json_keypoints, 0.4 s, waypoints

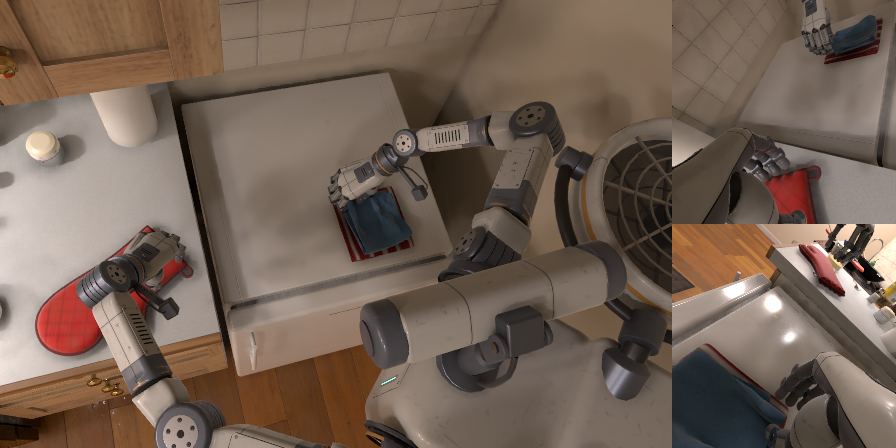R 314 -333 48, 1 0 -100, 62 78 1, 28, tips 15 25 124, 21 68 125, 4 68 125, -13 69 122, -28 71 109. L 541 36 155, 0 1 -100, -5 100 1, 48, tips 15 -16 124, 21 -78 125, 4 -79 126, -13 -79 121, -28 -81 109. Camera 228 232 1252, 7 -38 -92, -86 -48 14
{"right": {"points": [313.0, -333.6, 168.0, 298.7, -351.8, 47.8, 328.5, -314.3, 48.1], "thumb": [15.1, 25.4, 124.3], "index": [21.1, 68.0, 125.1], "middle": [3.9, 68.4, 125.4], "ring": [-12.5, 69.2, 121.9], "little": [-27.6, 71.0, 108.9]}, "left": {"points": [541.5, 35.4, 275.4, 539.4, 70.1, 155.7, 542.9, 2.3, 155.2], "thumb": [14.7, -15.6, 124.1], "index": [21.1, -78.2, 125.1], "middle": [4.0, -78.7, 125.6], "ring": [-12.7, -78.6, 121.2], "little": [-27.6, -80.7, 108.9]}}

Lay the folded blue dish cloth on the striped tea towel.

{"right": {"points": [312.7, -332.8, 161.4, 298.4, -351.3, 41.2, 328.2, -313.2, 41.6], "thumb": [15.2, 25.5, 124.3], "index": [20.3, 68.4, 125.1], "middle": [3.9, 68.6, 125.4], "ring": [-12.6, 69.2, 121.9], "little": [-27.5, 70.8, 108.8]}, "left": {"points": [541.5, 35.1, 275.5, 539.4, 69.8, 155.7, 542.9, 2.0, 155.2], "thumb": [15.4, -15.1, 124.2], "little": [-27.5, -80.9, 108.7]}}
